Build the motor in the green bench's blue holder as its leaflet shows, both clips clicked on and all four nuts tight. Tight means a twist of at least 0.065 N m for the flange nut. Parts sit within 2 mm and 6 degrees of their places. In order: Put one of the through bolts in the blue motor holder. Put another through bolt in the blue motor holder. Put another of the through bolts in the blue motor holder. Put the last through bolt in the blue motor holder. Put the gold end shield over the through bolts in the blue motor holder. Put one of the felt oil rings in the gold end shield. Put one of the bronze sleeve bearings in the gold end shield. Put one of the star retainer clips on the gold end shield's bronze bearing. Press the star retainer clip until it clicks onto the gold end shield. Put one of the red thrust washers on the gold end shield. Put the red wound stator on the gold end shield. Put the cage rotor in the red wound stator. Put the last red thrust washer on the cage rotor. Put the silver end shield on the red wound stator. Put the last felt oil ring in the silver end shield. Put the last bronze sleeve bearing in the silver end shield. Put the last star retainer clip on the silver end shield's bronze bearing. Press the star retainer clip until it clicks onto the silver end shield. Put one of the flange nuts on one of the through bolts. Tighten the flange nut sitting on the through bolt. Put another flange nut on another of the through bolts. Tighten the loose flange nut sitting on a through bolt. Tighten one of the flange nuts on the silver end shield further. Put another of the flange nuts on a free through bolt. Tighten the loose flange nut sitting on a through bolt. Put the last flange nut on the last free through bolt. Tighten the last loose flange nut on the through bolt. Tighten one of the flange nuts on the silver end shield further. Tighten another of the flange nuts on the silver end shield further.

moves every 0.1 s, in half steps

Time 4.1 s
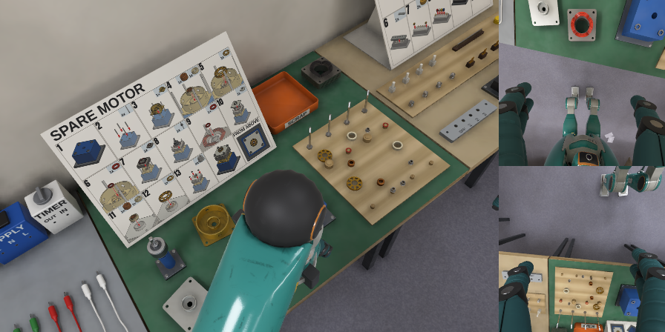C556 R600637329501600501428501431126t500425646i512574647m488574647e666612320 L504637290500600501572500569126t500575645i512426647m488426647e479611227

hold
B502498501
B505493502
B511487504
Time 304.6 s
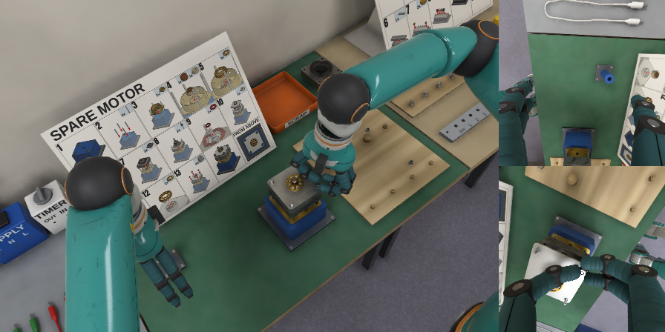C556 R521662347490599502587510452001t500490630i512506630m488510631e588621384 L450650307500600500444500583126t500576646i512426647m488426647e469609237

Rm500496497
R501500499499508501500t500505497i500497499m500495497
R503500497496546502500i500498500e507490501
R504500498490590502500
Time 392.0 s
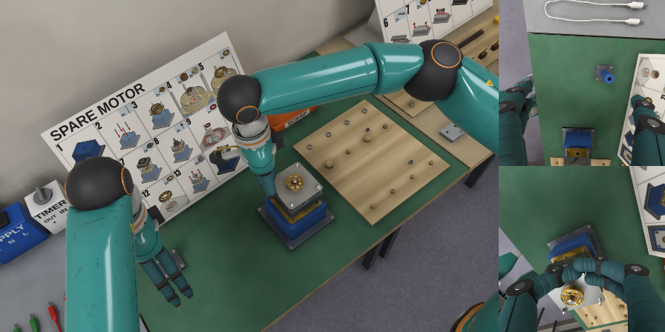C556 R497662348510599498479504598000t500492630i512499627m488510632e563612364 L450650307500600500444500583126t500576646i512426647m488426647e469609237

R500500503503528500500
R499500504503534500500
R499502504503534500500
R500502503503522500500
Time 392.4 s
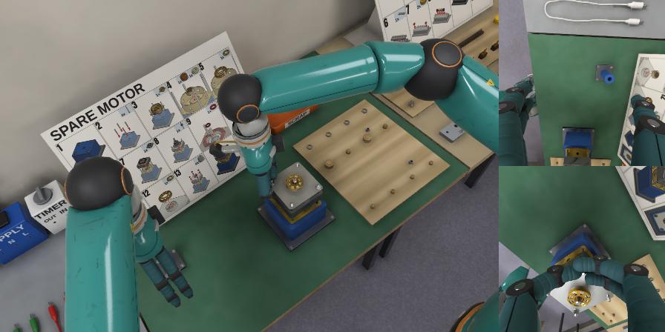C556 R497662349510600498502502600000t500492631i512498627m488511633e564612364 L450650307500600500444500583126t500576646i512426647m488426647e469609237

hold
hold
Rt500516488i500494496m500481489
Rt500507496i500498499m500492497
Rt500499500i500501500m500501500
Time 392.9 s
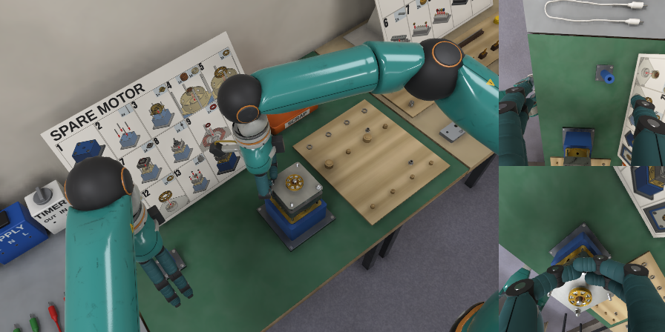C556 R497662349510599499503501600000t500491631i512499628m488511633e564612364 L450650307500600500444500583126t500576646i512426647m488426647e469609237

Rt500498500i500502500m500502500
Rt500496500i500503500m500504500
Rt500496499i500509501m500504499
Ri500510502m500500499
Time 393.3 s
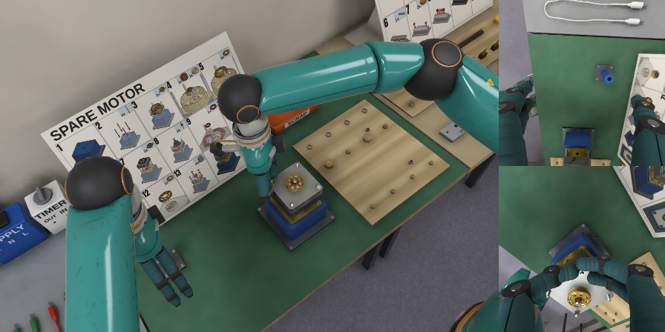C556 R497662349510599499504501600004t500487630i512504628m488514632e564612364 L450650308500600500444500583126t500576646i512426647m488426647e469609237

Rt500499499i500508502m500499498
Ri500505502m500498499
hold
hold
R501476501
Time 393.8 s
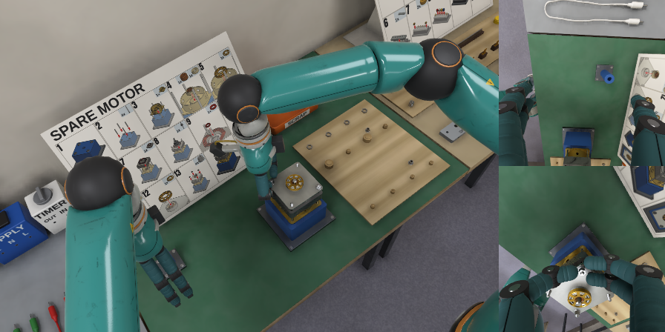C556 R497662349510599499504501600007t500487630i512511630m488512631e564612364 L450650307500600500444500583126t500576646i512426647m488426647e469609237

R512454505500498500500t500499500i500502501m500501500e510472498
R546460514499484501500e546470530
R583482524499468501500i500502500
R602496532500462503500
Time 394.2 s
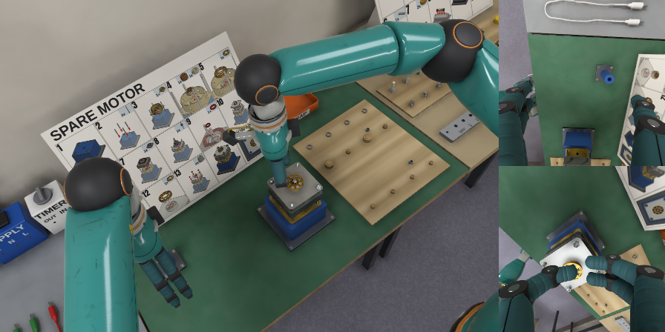C556 R506655352509600500491501600009t500486630i512512631m488513631e573607370 L450651307500600500444500583126t500576646i512426647m488426647e469609237

R604500534500462503500
R602514530499460501500
R598530528497460503500
R597544530497460503500e600518541
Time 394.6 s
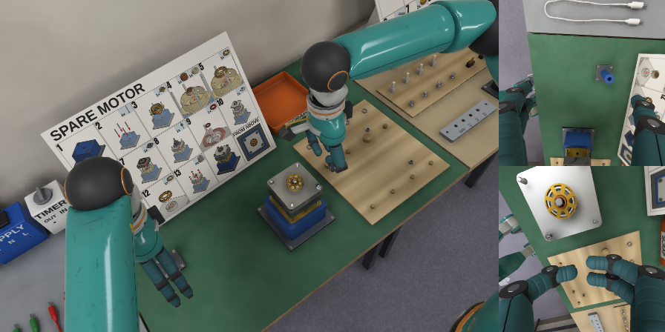C556 R528658359505600502463500593009t500486630i512513630m488513631e594609383 L450650307500600500444500583126t500576646i512426647m488426647e469609237

R594550530497460500500
R591554527497460500500
R591554527496462502500
R592554529497462503500
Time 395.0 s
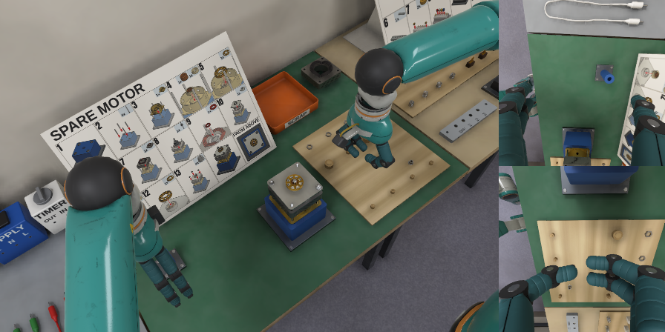C556 R548669366503600502437501578009t500486630i512513630m488513631e617614389 L450650307500600500444500583126t500576646i512426647m488426647e469609237

R592552529497462503500
R591552527497462503500
R588552528499462501500
R577546525499466501500
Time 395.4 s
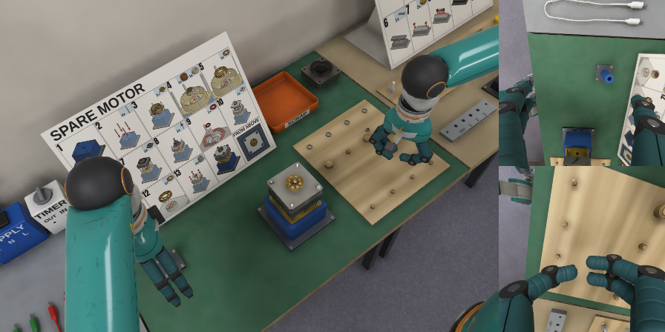C556 R568681372501600501418500557009t500486630i512513630m488513631e640618388 L450650307500600500444500583126t500576646i512426647m488426647e469609237

R561536519499474501500
R535520509499484501500
hold
hold
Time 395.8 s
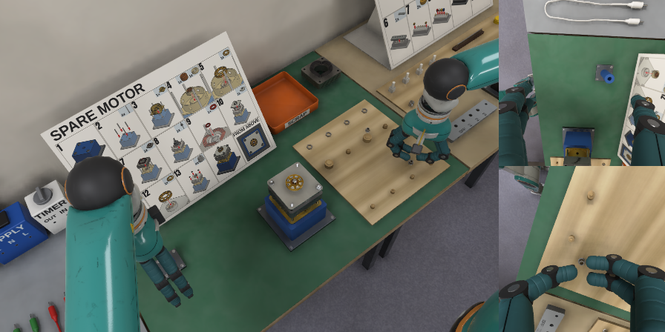C556 R576686374499600500411499545009t500486630i512513630m488513631e650618385 L450650307500600500444500583126t500576646i512426647m488426647e469609237

hold
R499510501500508497500
R500522500500516497500
R500524500500514500500
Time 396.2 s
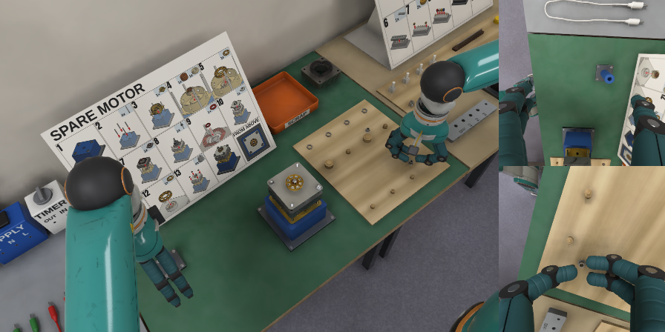C556 R576688375501600500414501551009t500486630i512513630m488513631e649619386 L450650307500600500444500583126t500576646i512426647m488426647e469609237

R500520500500508500500
R500516500
R500516500
hold
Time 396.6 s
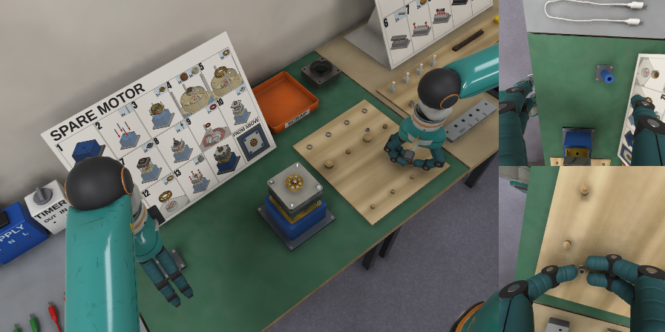C556 R576692375501600500416501554009t500486630i512513630m488513631e648620386 L450650307500600500444500583126t500576646i512426647m488426647e469609237

hold
R500500500
Rt500505500i500495500m500494500
hold
Rt500505500i500495500
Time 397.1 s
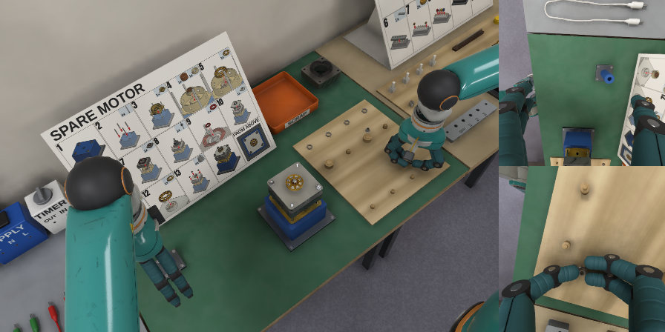C556 R576693375501600500416501553003t500489630i512510631m488509631e648620386 L450650307500600500444500583126t500576646i512426647m488426647e469609237

Rt500504500i500495500m500495499
R500496500t500500499i500500499m500498499
R500488500t500501498i500500499m500496498
R500476500t500502497i500500499m500496497
